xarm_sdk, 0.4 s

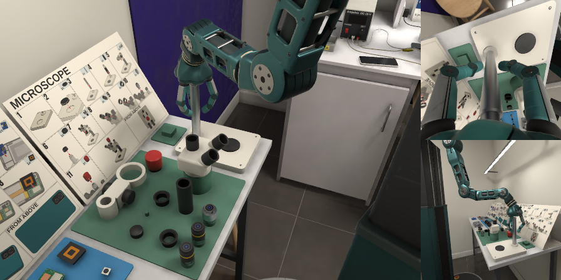R 476 -104 122, -1 0 -100, -90 43 1, 34, tips 0 -26 152, 22 13 152, -22 13 152. Base. Camera -138 462 677, 55 -55 -63, -72 -69 -1
arm.set_servo_cartesian([476.0, -103.5, 121.7, 179.6, -0.3, -115.4])
arm.set_gripper_position(195)
arm.move_thumb(0.0, -25.5, 152.1)
arm.move_index(21.7, 12.5, 152.3)
arm.move_middle(-21.7, 12.6, 152.2)
base.move(0.0, 0.0, 0.0)

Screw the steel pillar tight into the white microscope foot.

arm.set_servo_cartesian([475.9, -104.2, 121.8, 179.9, -0.1, -112.4])
arm.set_gripper_position(175)
arm.move_thumb(0.0, -23.0, 152.2)
arm.move_index(19.2, 11.0, 152.3)
arm.move_middle(-19.2, 11.0, 152.2)
base.move(0.2, 0.0, 0.0)
